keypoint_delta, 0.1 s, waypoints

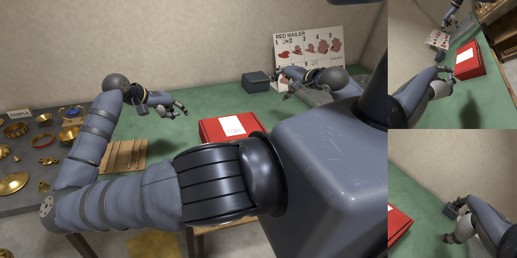R 311 414 758, -17 87 47, -29 -50 82, 70, tips 15 4 124, 24 89 125, 7 89 125, -10 41 66, -21 39 59. L -104 437 606, 10 98 19, -81 18 -56, 0, tips 32 -78 95, 29 -110 122, 5 -40 64, -10 -38 58, -22 -37 54. Base. Camera 1444, -3 62 78, 100 4 0

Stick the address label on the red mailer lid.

R499500500501498504505503497t500500500i500500500m500500500r500500499l500500500 L499500500500500499499500500t500500500m500500501r500500500l501500500 B500500500
